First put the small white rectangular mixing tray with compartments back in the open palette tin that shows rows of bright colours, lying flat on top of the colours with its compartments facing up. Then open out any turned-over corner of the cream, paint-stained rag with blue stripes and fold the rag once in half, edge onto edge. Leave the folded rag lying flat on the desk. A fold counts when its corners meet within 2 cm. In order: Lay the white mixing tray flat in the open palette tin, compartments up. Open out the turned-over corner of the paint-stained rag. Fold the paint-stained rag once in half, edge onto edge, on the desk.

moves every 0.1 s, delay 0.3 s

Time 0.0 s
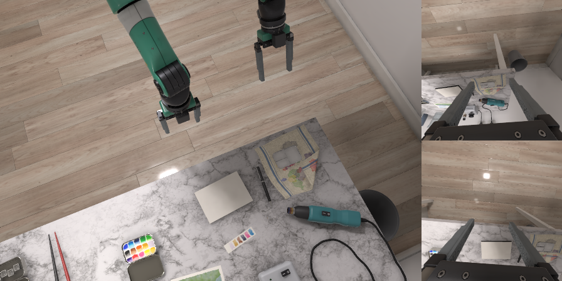C570 R484711337500600500592500538080e459606372 L553710377518588456592500538080e521629455

hold
B503504498
B511514493
B521526487
B527533484
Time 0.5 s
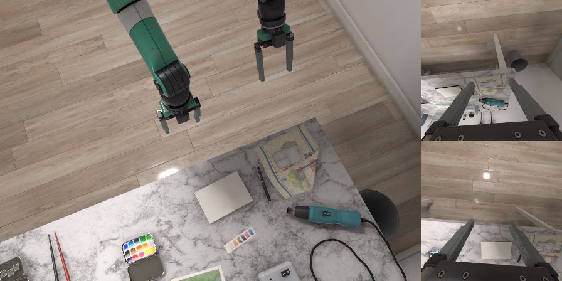C570 R484711336500600500593500538080e459606372 L553710377518588456593500538080e521629455

B525531485
B516520490
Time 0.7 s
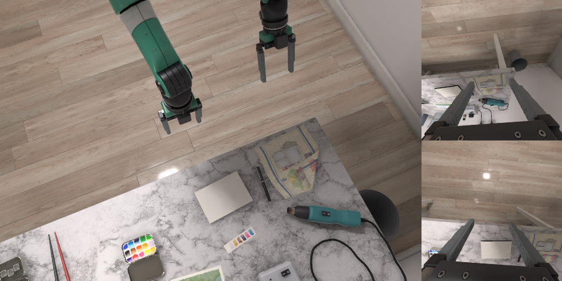C570 R489711334500600500593500536080e464607371 L559710373517588455593500536080e527629453

hold
hold
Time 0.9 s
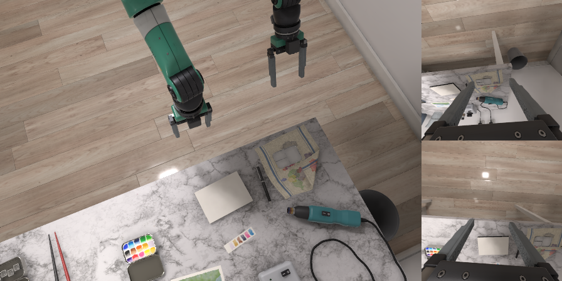C570 R494711332500600500594500534080e471607369 L565710370517588455594500535080e535629449

hold
hold
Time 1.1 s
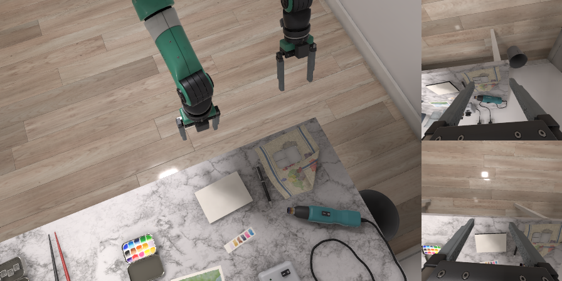C570 R496711331500600500594500534080e473606368 L567710368516588455594500534080e538629448

hold
hold
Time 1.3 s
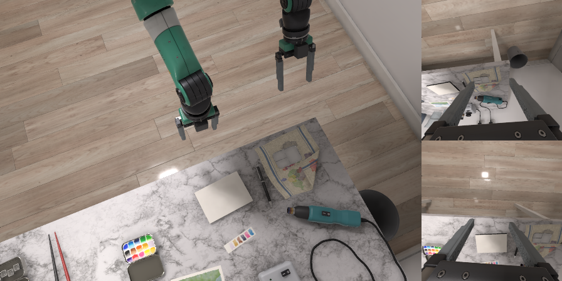C570 R495711331500600500594500534080e473606368 L566710369516588455594500534080e538629448

R502505491494500498500 L504492488494500498500
R507507482487500496490 L510484478488500496492
R524501474482500493500 L519473473485498495500
